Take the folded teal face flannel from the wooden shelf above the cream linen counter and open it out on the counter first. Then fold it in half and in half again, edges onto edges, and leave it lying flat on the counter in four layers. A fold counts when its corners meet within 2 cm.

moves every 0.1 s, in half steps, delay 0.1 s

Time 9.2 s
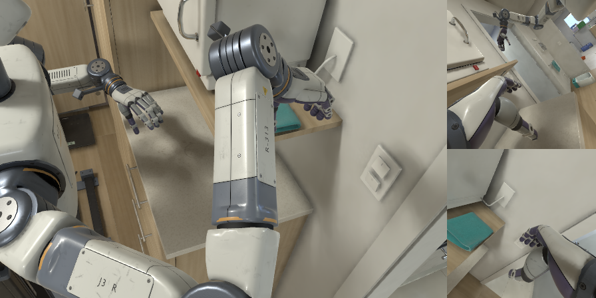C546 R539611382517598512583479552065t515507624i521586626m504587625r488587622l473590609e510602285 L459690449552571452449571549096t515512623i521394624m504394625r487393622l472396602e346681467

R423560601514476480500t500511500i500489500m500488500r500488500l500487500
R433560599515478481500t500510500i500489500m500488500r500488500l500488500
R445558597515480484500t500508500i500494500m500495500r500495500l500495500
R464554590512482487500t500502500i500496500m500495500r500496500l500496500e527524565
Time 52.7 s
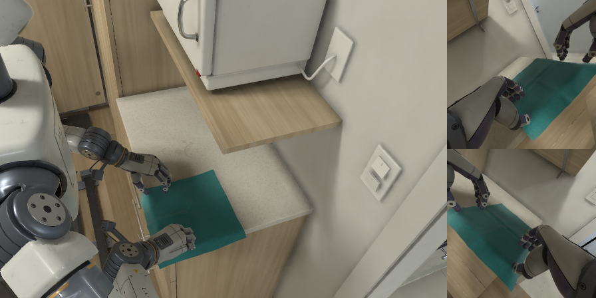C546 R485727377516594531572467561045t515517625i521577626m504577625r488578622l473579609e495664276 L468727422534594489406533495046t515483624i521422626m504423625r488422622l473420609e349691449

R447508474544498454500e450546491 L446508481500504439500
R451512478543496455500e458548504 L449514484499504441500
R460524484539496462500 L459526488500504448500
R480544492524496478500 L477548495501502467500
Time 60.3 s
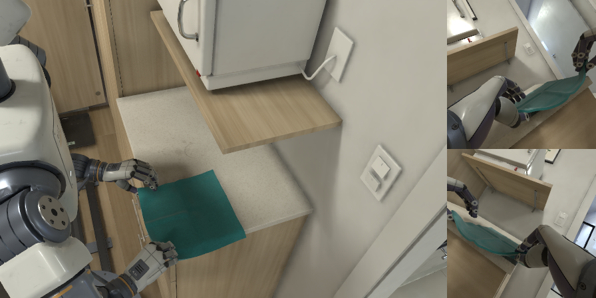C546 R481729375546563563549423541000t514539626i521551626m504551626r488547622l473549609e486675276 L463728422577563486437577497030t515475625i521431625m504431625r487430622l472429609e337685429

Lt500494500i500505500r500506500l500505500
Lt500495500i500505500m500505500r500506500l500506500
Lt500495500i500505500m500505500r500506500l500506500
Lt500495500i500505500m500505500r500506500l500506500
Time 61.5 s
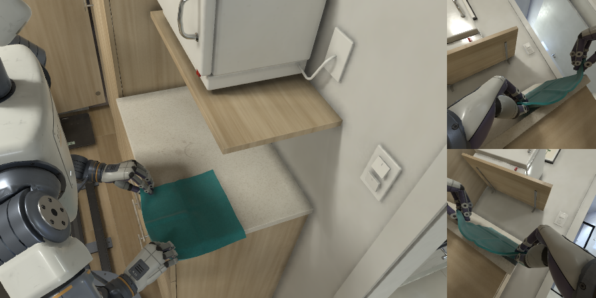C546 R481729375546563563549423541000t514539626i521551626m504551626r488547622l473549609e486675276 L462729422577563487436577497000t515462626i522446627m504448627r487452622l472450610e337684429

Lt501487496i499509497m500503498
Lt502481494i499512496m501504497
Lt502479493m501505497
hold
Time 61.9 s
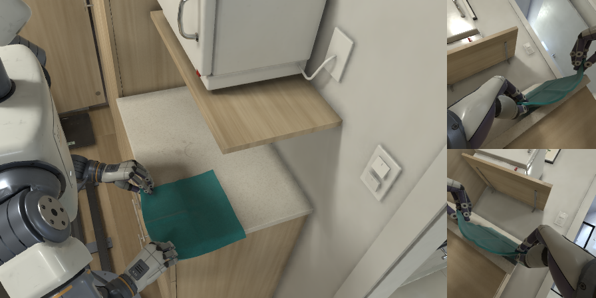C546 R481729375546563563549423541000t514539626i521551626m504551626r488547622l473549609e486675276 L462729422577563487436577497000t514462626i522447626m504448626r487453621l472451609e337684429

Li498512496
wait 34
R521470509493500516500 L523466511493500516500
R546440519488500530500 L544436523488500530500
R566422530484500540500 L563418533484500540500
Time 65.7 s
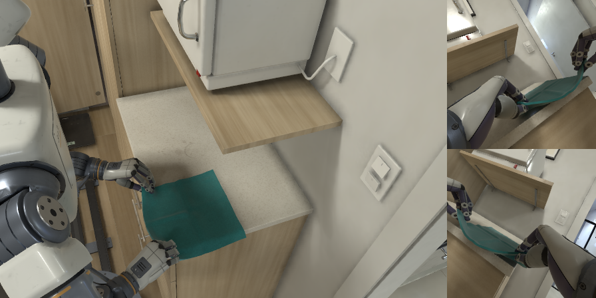C546 R483726376542567561553427543000t514539626i521551626m504551626r488547622l473549609e487673275 L465726423573567485432573495000t514461625i522447626m504448626r487453621l472451609e337684431

R571432533482500541500e544424484 L567430537482500541500
R577446535484500543500e549426498 L573446540483500544500
R584462536483500544500 L579464542483500544500
R588486538482500544500 L584486542484500546500
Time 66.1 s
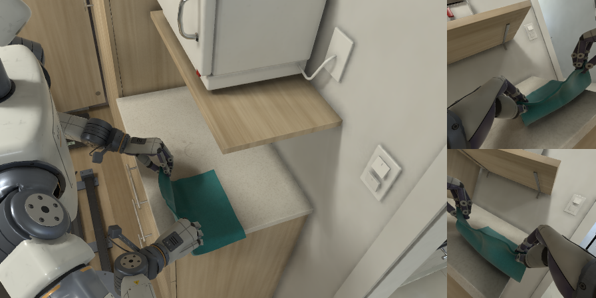C546 R497714382521582553571450550000t514539626i521551626m504551626r488547622l473549609e495659271 L477714430552582476414550488000t514461625i522447626m504448626r487453621l472451609e350688462

R590508536483500544500 L586508541484500543500
R586526532484500543500e553452546 L583524538485500541500
R578534531484500540500e553456554 L576536534484500540500
R567542526485500538500e551456557 L567542528485500538500
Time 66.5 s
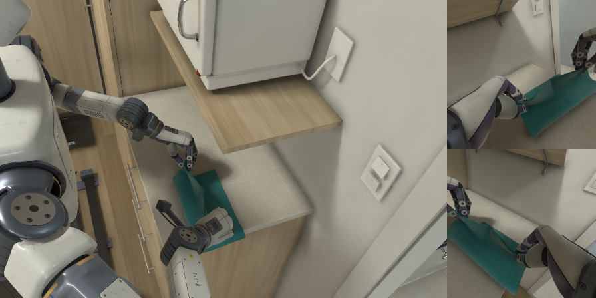C546 R513716389495590543581478555000t514538626i521551626m504551626r488547622l473549609e505648277 L493716437527590466404522484000t514461625i522447626m504448626r487453621l472451609e378689481

R558544523484500537500 L560544524487500537500e593506507
R551544519485500536500 L550542520487500534500
R541538515486500531500 L540536516486500531500
R526522508492502520500 L523522511492500520500
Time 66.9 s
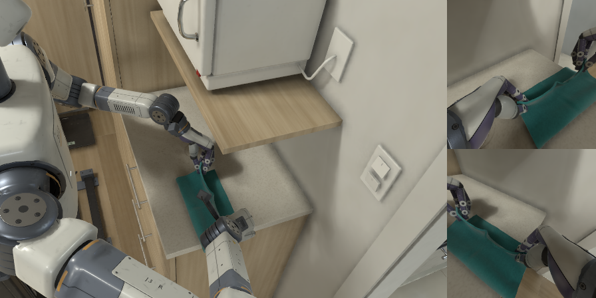C546 R523725393473590534583504556000t514538626i521550626m504551626r488547622l473549609e514640290 L503725442504590457401496483000t513461625i522448626m504448626r487453621l472451609e397689484

hold
hold
hold
hold
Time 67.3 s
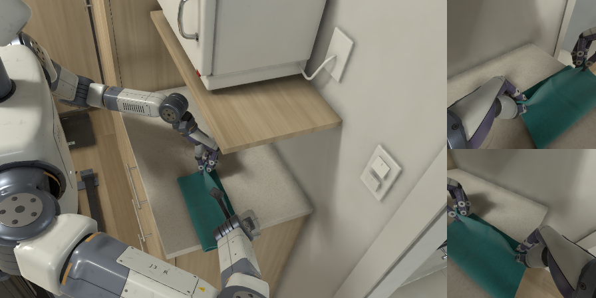C546 R525727394468589532583510555000t513538626i521550626m504551626r488547622l473549609e517636295 L505726442498589455402490484000t513461625i522448626m504448626r487453621l472451609e402689484

hold
hold
hold
L500500500
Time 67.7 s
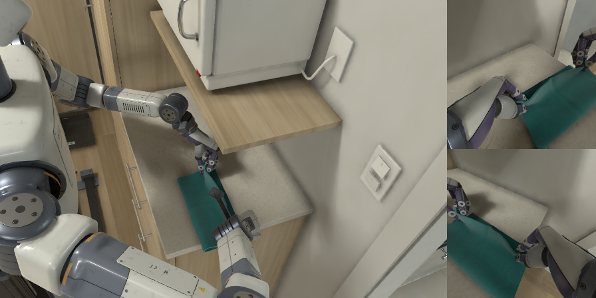C546 R525727394468589532583510555000t513538626i521550626m504551626r488547622l473549609e517636295 L505727442499589455402490483000t513461625i522448626m504448626r487453621l472451609e402689484

hold
hold
hold
hold
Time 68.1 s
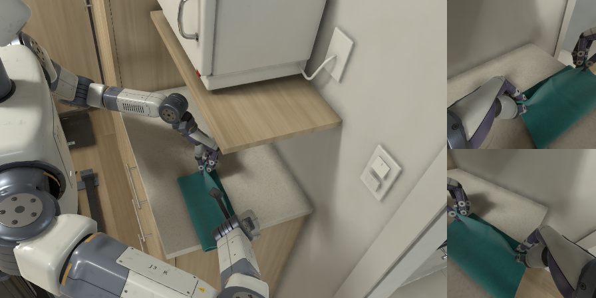C546 R525727394468589532583510555000t513538626i521550626m504551626r488547622l473549609e517636295 L505727442499589455402490483000t513461625i522448626m504448626r487453621l472451609e402689484

R504504504497500509500 L507502504497500509500
R513506507495500514500i499490496 L513504507495500514500t503481493
R516504507495500511500t502512496i499497499m500502499r499506501l498505501 L514504505495500511500t502489496i498504498m500499499r500494501l499495501
Rt502496498i500511501m500513500r499514501l498513501 Lt502505499i499488501m499488500r499482502l498487501
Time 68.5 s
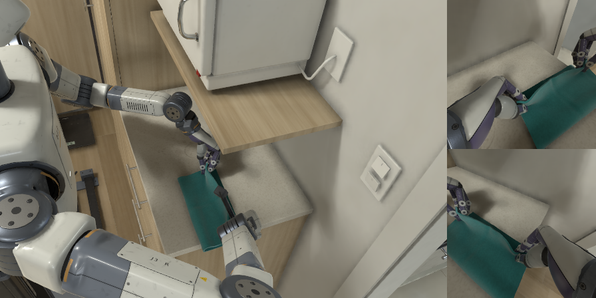C546 R526727394463588530582516555000t514538626i522550625m504551626r488547622l473549609e519633299 L506727443493588453403484484000t513461625i522448626m504448626r487453621l472450610e405689484

R501498499t501485499i499520501m500519501r500522500l500522500 Lt502516499i499483500m500485500r500479501l500477500
Rt502482499i500520500m500515500l501519499 Lt502519499i500481499m500485499r500481500l501480499
Ri500515499m500511500r501511499 Lt500514500i500489499m500489500r501489499l502489499
Rt500494500i500506499r500505499l501505499 Ll501496499
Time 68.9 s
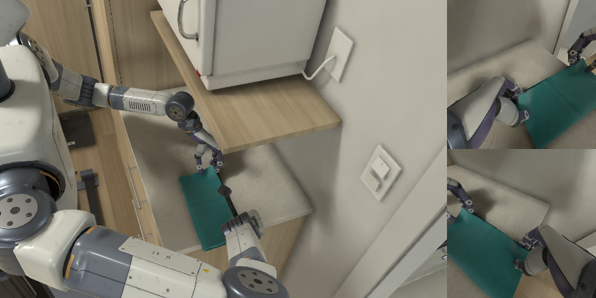C546 R526727394462588530582517555029t515525625i521569626m504568626r487569622l472571610e520631301 L506727443493588453403483484029t515475624i521430626m504432625r487431622l472428610e406689484

Rt500499500i500501499m500503500
hold
Rr500501500
hold
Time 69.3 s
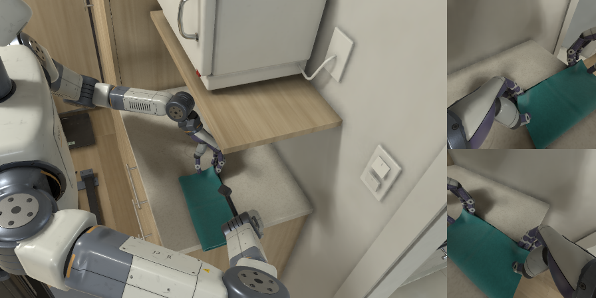C546 R527727394462588530582517555036t515522624i521572625m504572625r487572621l473574609e520631301 L507727443493588453403483484036t515479624i521428626m504428625r488427622l472426609e406689484

hold
R514498474503500494500 L491496530503500494500
R527494449505500486500t500494500i500506500m500506500r500506500l500506500 L481492557505500486500
R527492437509496479500l500507500 L472490570508500483500
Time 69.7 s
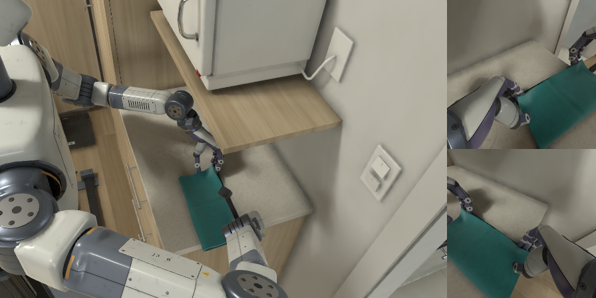C546 R528727391464588530582515555036t515522624i521572625m504572625r487573621l473574609e519631299 L506727447495589454402486484036t515479625i521428626m504428625r488427622l472426609e405688485

R519492446514492471500i500505500r500505500 L467488560510502481500
R506496462518482461500i500502500 L460488547508506483500
R498500476522474451500t500499500 L457490536510508484500
R491500483522472449500 L458490526508508486500
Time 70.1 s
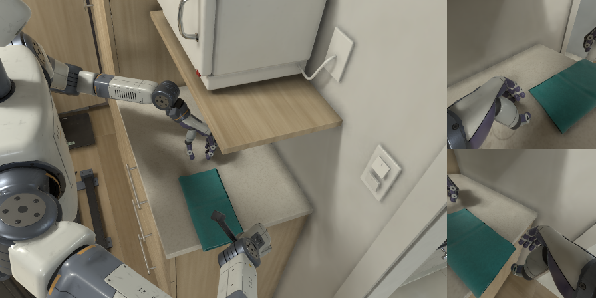C546 R532726382481591537578491562047t515516624i521578625m504578625r487578621l473581609e511638283 L499725458505591459401499485036t515479625i521428626m504428625r488427622l472426609e393683491

R490500487519474454500 L464490518508508489500
R490500490518478461500 L466492515507508490500
R490502496516478466500 L468494513505506491500
R490504496516480466500 L468494513505506491500
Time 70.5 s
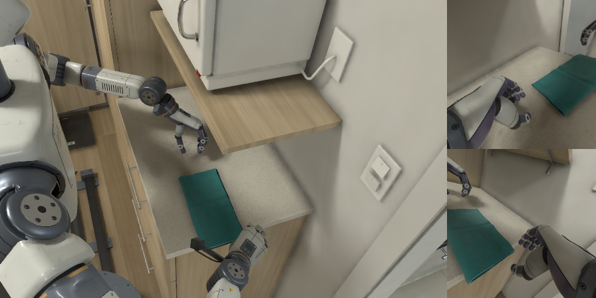C546 R531725380501589546559462571048t515516624i521578625m504578625r487578621l473581609e498654271 L492723462510593464401507491036t515479625i521428626m504428625r488427622l472426609e384677495

R490504496516480466500 L471492513505506491500
R489504492513480466500 L469492512505506491500
R493504490513482466500 L469494512505506491500
R491504492518476459500 L462492516507508490500
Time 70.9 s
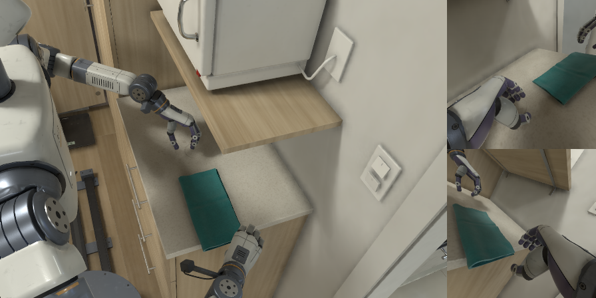C546 R529726380513582555538444574048t515516624i521578625m504578625r487578621l473581609e482669267 L486721464514593467401514495036t515479625i521428626m504428625r488427622l472426609e376671498

R488506489523468447500 L451490522508510486500
R486506486528462436500 L441488527511512483500
R486506483531462433500 L438488527511512483500
R488506489526468444500 L451490522510510487500
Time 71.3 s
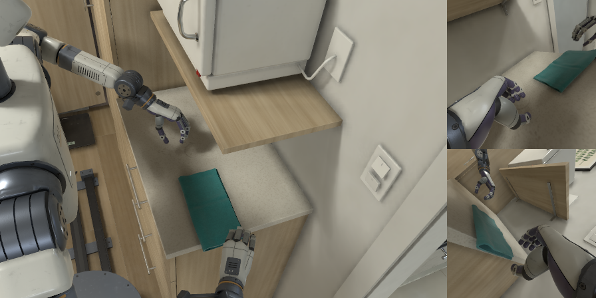C546 R527726378527565571498426568048t515516624i521578625m504578625r487578621l473581609e464686272 L477719469522593472403524503036t515479625i521428626m504428625r488427622l472426609e368658502

L473494510504506493500
R503500503504494490500
hold
hold
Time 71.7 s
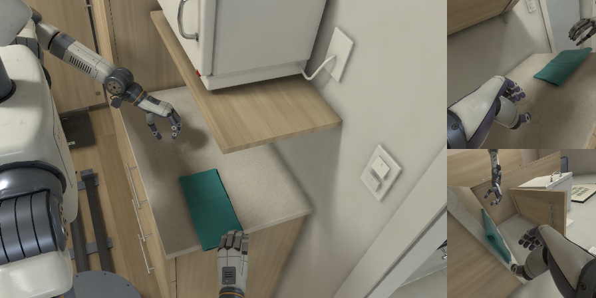C546 R526727377530553580476423560048t515516624i521578625m504578625r487578621l473581609e461692278 L472718471525593474404528507036t515479625i521428626m504428625r488427622l472426609e365645506

hold
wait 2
R501498501
hold
hold
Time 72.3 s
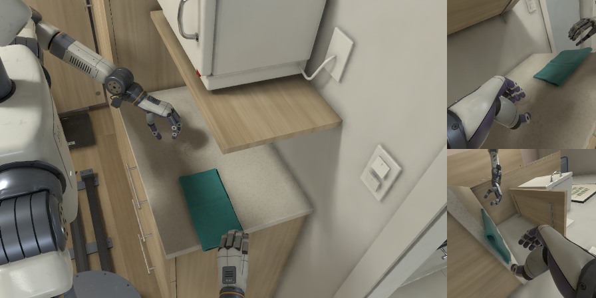C546 R526726377530553580476423560048t515516624i521578625m504578625r487578621l473581609e461692278 L472718471525593474404528507036t515479625i521428626m504428625r488427622l472426609e365645506

hold
R493518516500502500500
R485536530
R480550541501504501500
R481546540500504500500
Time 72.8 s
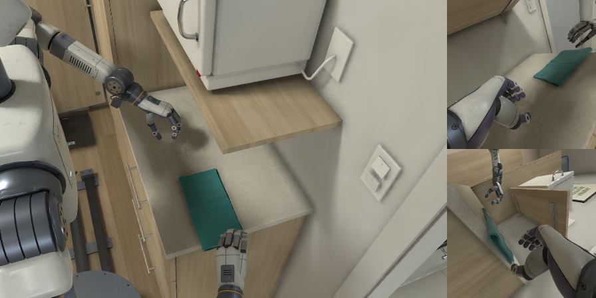C546 R525729380530553579477423560048t515516624i521578625m504578625r487578621l473581609e460693280 L472718471525593474404528507036t515479625i521428626m504428625r488427622l472426609e365645506

R485530536
R488510530 L500500500
R489500529
R489496529
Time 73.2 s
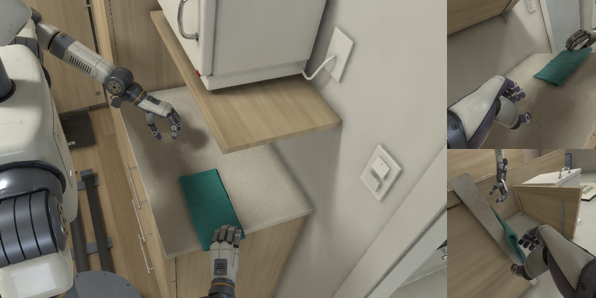C546 R522736387532553579478423560048t515516624i521578625m504578625r487578621l473581609e458697286 L472718471525593474404528507036t515479625i521428626m504428625r488427622l472426609e365645506

R492486520
R497476509
R499470501
R499470501t500505500i500495500m500495500r500495500l500495500
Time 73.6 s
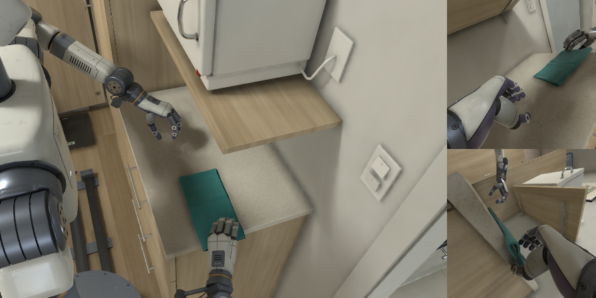C546 R521733391532553579478423560048t515516624i521578625m504578625r487578621l473581609e458698287 L472718471525593474404528507036t515479625i521428626m504428625r488427622l472426609e365645506

R499480501
Rt500505500m500495500r500495500l500495500
Rt500504500i500496500m500495500r500495500l500495500
Rt500504500i500496500m500495500r500495500l500495500
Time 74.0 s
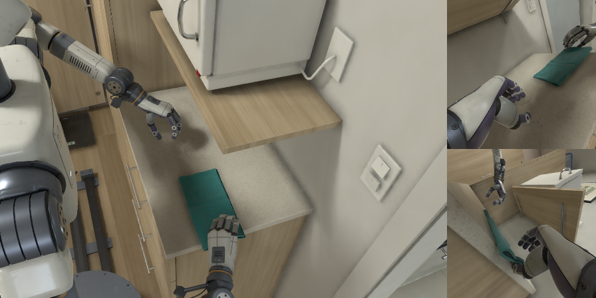C546 R521729391532553579478423560039t515520624i521573625m504573625r487574621l473576609e459696285 L472718471525593474404528507036t515479625i521428626m504428625r488427622l472426609e365645506

Rt500504500i500496500m500495500r500495500l500495500
Rt500504500i500496500m500495500r500495500l500495500
Rt500505500i500496500m500495500r500495500l500495500
Rt500505500i500496500m500495500r500495500l500495500
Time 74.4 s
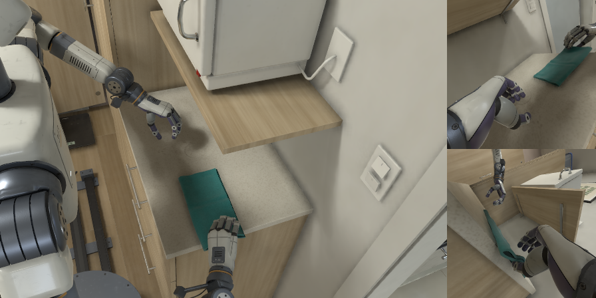C546 R521729391532553579478423560029t515524625i521569625m504567625r487568621l473570609e459696285 L472718471525593474404528507036t515479625i521428626m504428625r488427622l472426609e365645506

Rt500505500i500496500m500495500r500495500l500495500
Rt500500499i500496500m500495500r500495500l500495500
Rt500500499i500496500m500495500r500495500l500496500
Ri500495500m500495500r500495500l500496500
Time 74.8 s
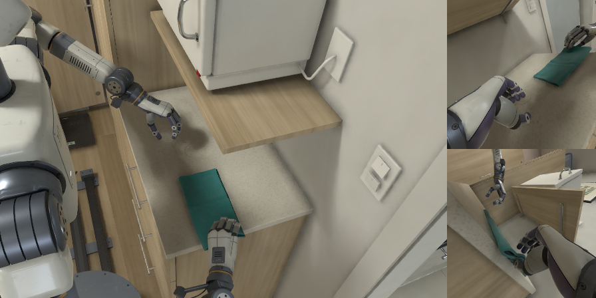C546 R521729391532553579478423560019t515528625i521564625m504561626r487561621l473564609e459696285 L472718471525593474404528507036t515479625i521428626m504428625r488427622l472426609e365645506

Rt500499500i500495500m500494499r500495500l500495500
Ri500495500m500494500r500495500
Ri500495500m500495500r500495500l500495500
Ri500495500m500495500r500495500l500495500
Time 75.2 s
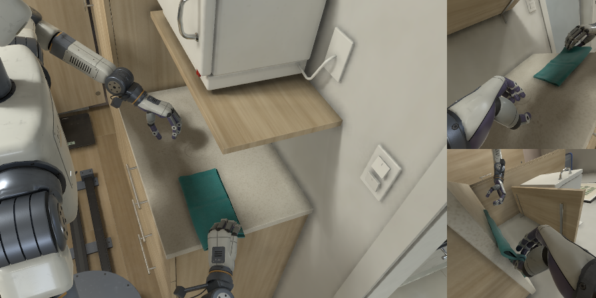C546 R521729391532553579478423560014t515527624i521558625m504554625r487555622l473558609e459696285 L472718471525593474404528507036t515479625i521428626m504428625r488427622l472426609e365645506

Ri500495500m500495500r500495500l500495500
Ri500495500m500495500r500495500l500495500
Ri500495500l500495500
Ri500494499
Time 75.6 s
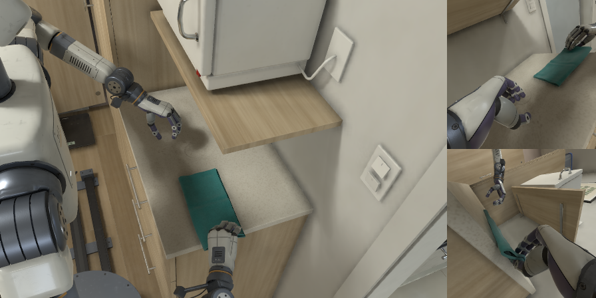C546 R521729391532553579478423560009t515527624i521552626m504548626r487549622l473552609e459696285 L472718471525593474404528507036t515479625i521428626m504428625r488427622l472426609e365645506

Rt500508499i500496498m500498499
Rt501514497i499495498m500497498
Rt501518496i499495498m500496498
hold
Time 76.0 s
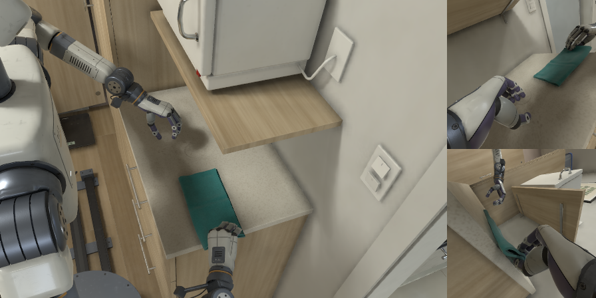C546 R521729391532553579478423560003t515530624i521548625m504546625r487547622l473549609e459696285 L472718471525593474404528507036t515479625i521428626m504428625r488427622l472426609e365645506

Ri500493497
Rt502515496i499492497
hold
hold
Rt502516496i500491497
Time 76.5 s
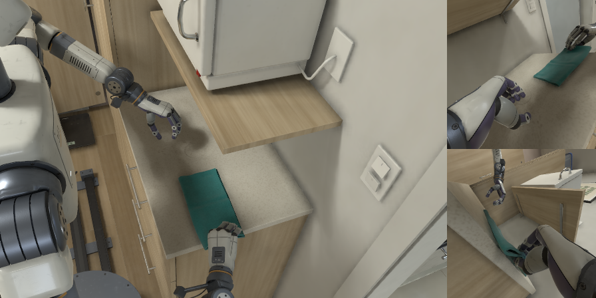C546 R521729391532553579478423560001t515532624i520549625m504547626r487547622l473549609e459696285 L472718471525593474404528507036t515479625i521428626m504428625r488427622l472426609e365645506

hold
R496484510496500499500
R488454530487500496500t501516495i498490496
R480432550479500493500
R476428563474500489500
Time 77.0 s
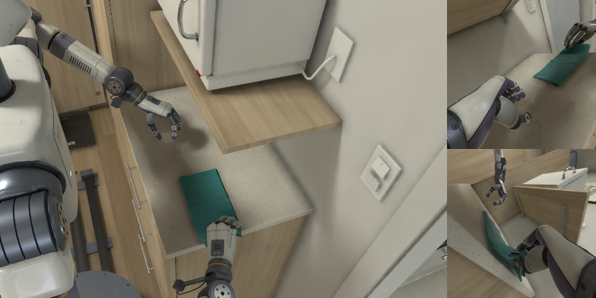C546 R519724395533556576477427564001t515532625i521549625m504547626r487547622l473549609e461695283 L472718471525593474404528507036t515479625i521428626m504428625r488427622l472426609e365645506

R476444557476500491500
R481462546481500493500
R485478536487500496500
R486484531490500496500
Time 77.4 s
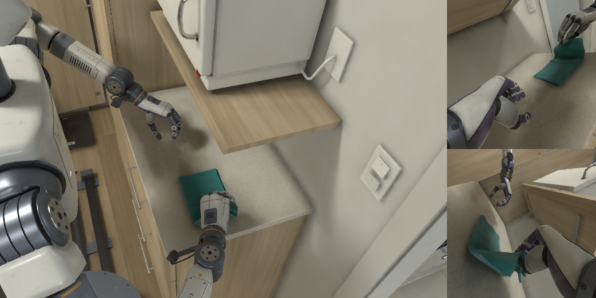C546 R515715405536565567473439574001t515532625i520549625m504547626r487547622l473549609e478683279 L472718471525593474404528507036t515479625i521428626m504428625r488427622l472426609e365645506

R484482534490498496500
R485484533489498495500
R487490537486500495500
R484498540481500493500
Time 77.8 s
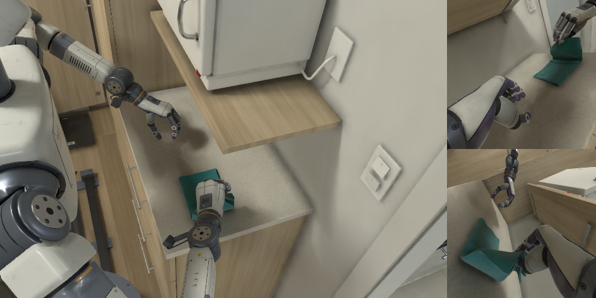C546 R513712411538568562471445578001t515532625i520549625m504546626r487547622l473549609e496671283 L472718471525593474404528507036t515479625i521428626m504428625r488427622l472426609e365645506

R482500544479500493500
R478504551474500492500
R472514564470500491500e572418636
R468524574464498488500e560416663
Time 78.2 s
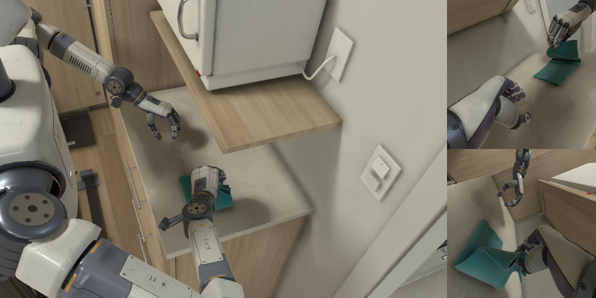C546 R509712420542575552469458585001t515532625i520548625m504546625r487547622l473549609e513654298 L472718471525593474404528507036t515479625i521428626m504428625r488427622l472426609e365645506

R470534574462498485500e540420675
R472536567459498485500e518426672
R474538559459498485500e499442654
R477536553460496484500e484458638
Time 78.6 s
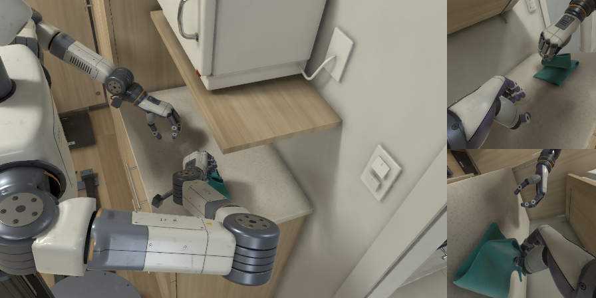C546 R504719433549581532465484592000t516532625i520548625m504546625r487547622l473549609e522639330 L472718471525593474404528507036t515479625i521428626m504428625r488427622l472426609e365645506

R480536544460496484500e475472618
R485528533466496487500e475484590
R490514516479498493500
R496504504
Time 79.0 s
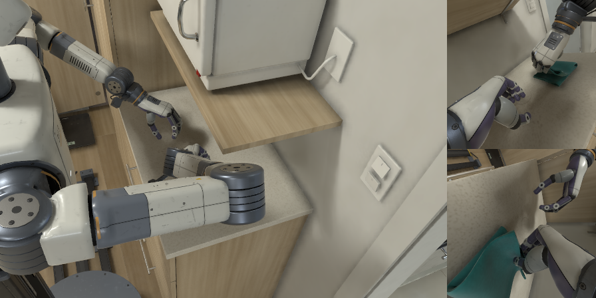C546 R501725440557581514462511592000t516531625i520548625m504546625r487547622l473549609e518633353 L472718471525593474404528507036t515479625i521428626m504428625r488427622l472426609e365645506

hold
hold
hold
hold
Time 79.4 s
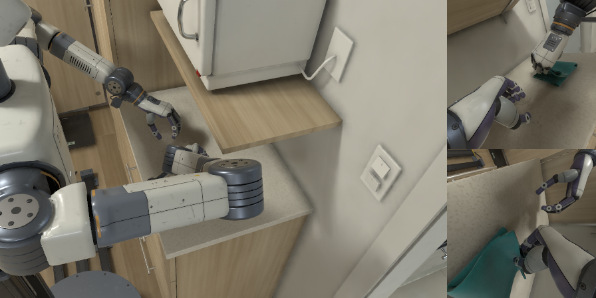C546 R501725440557581512462512592000t516531625i520548625m504546625r487547622l473549609e517633356 L472718471525593474404528507036t515479625i521428626m504428625r488427622l472426609e365645506

hold
hold
hold
R500502500496500493500e497506506
R503504500490500487500e495510511
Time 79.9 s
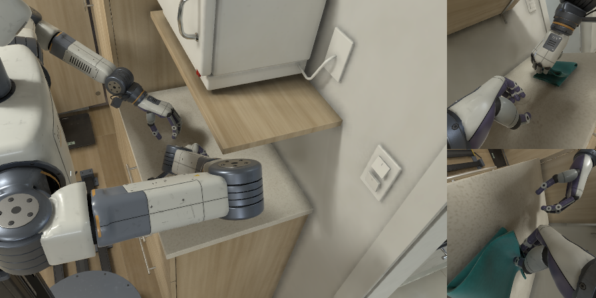C546 R501725440557581512462512592000t516531625i520548625m504546625r487547622l473549609e517633356 L472718471525593474404528507036t515479625i521428626m504428625r488427622l472426609e365645506

Rt500511497i501499499m500504500r500506501l498506501
R503500500496500496500t499499499i501513502m500512500r499514501l498516501
Rt499491500i501522501m500524501r499521500l498522501
R499500499t499490499i500523500m501520500r500515500l501519499
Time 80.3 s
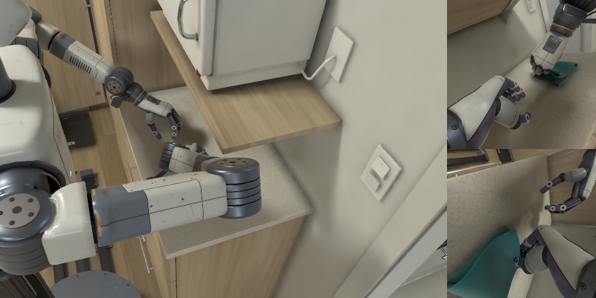C546 R501726440561579509463519591006t515531624i521552626m504553625r487556622l471559610e517634357 L472718471525593474404528507036t515479625i521428626m504428625r488427622l472426609e365645506

Rt500491500i500517498m500515500r501509499
Rt500496500i500507499r501506500
Rt500499500
Rl500501500
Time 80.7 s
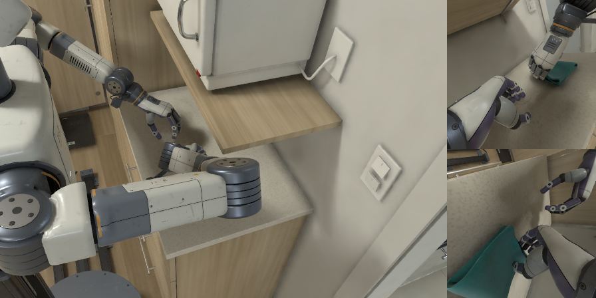C546 R501726440561579509463519591036t515521624i521573626m504572625r487570622l472574609e517634357 L472718471525593474404528507036t515479625i521428626m504428625r488427622l472426609e365645506

hold
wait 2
R489492520513502501500e500542483
R477484536526504502500e499582460
R471478533528504508500e498590451
